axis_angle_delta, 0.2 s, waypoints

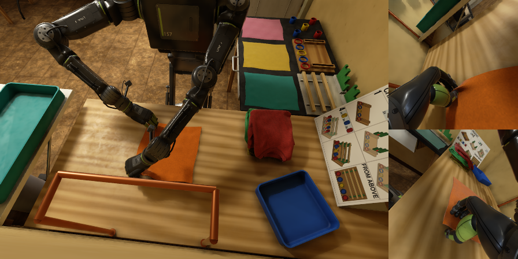R 365 -127 18, 2 10 -99, 16 98 11, 40, tips 15 19 124, 21 74 126, 4 74 126, -13 75 121, -28 77 109. L 597 -118 14, 1 -3 -100, -33 94 -4, 0, tips 16 -44 122, 21 -59 125, 4 -57 124, -12 -53 122, -28 -56 109. Base. Camera 850 145 812, -51 -6 -86, -11 99 0

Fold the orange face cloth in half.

right position: 0.0 0.0 -0.4; thumb: 0.0 0.0 0.0; index: 0.0 0.0 0.0; middle: 0.0 0.0 0.0; ring: 0.0 0.0 0.0; little: 0.0 -0.1 0.0
left position: -0.1 0.1 -0.3; rotation: 0.98 0.21 0.05 0.2; thumb: 0.2 -2.1 -1.1; index: -0.1 1.6 -0.6; middle: 0.0 0.5 -0.2; ring: 0.0 -0.1 0.0; little: 0.0 0.0 0.0
base: 0.0 0.0 0.0
